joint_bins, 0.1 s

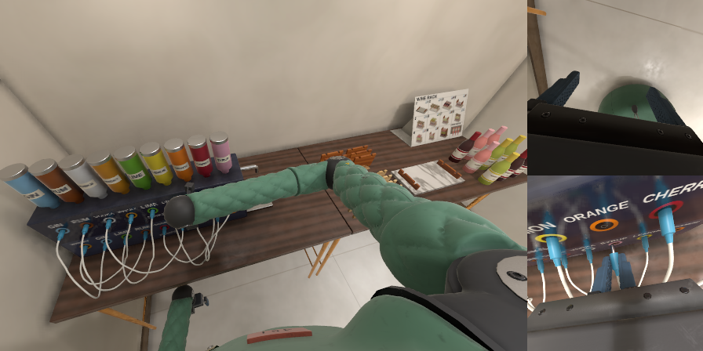R joints 59 20 -90 119 29 -98 93, 592 106 968, 50 1 -87, 1 -100 0, 13. L joints -12 5 -6 81 4 -68 6, 439 243 429, 0 0 -100, 0 -100 0, 110. Torso joints 848. Base. Camera 137 -21 1608, 66 -19 -72, -28 -96 0

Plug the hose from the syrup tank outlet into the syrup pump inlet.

127 128 126 126 127 130 128 1 128 128 128 128 128 128 128 255 128 128 128 128
